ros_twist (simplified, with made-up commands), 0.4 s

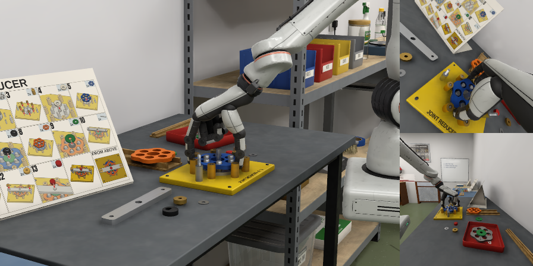R 500 144 46, 0 -2 -100, 99 -10 0, 69, tips 23 6 177, 21 128 178, 9 64 89, -15 61 79, -31 59 72. Base. Camera 159 1693 501, 23 -94 -24, -97 -24 0

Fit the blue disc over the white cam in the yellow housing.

twist: {linear: {x: -0.003, y: -0.006, z: -0.004}, angular: {x: 0.00, y: 0.00, z: 0.00}}
gripper: {position: 0.053}
thumb: {thumb_x: 0.000, thumb_y: 0.000, thumb_z: 0.000}
index: {index_x: 0.000, index_y: 0.000, index_z: 0.000}
middle: {middle_x: 0.000, middle_y: 0.000, middle_z: 0.000}
ring: {ring_x: 0.000, ring_y: 0.000, ring_z: 0.000}
little: {little_x: 0.000, little_y: 0.000, little_z: 0.000}
cmd_vel: {linear: {x: 0.000, y: 0.000}, angular: {z: 0.000}}
